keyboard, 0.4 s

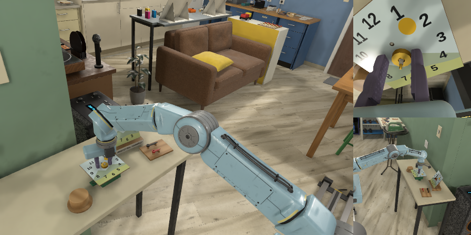R -187 661 668, 0 100 0, 88 0 47, 32. Base. Camera 729, 5 55 83, 100 -10 0

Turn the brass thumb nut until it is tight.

> a3 s1 q8 x32
